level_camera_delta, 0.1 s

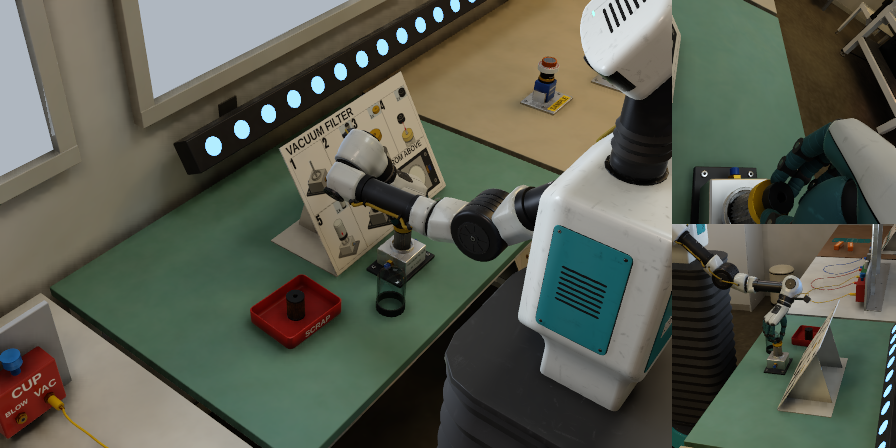R 137 1034 1327, 0 100 0, 94 0 33, 19, tips 16 30 124, 21 65 126, 4 63 125, -13 58 122, -27 60 109. Base. Camera 1161, 0 62 78, 100 0 0

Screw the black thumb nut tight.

R500499500500497500502t500498500i500503500m500503500r500502500l500502500 B500500500
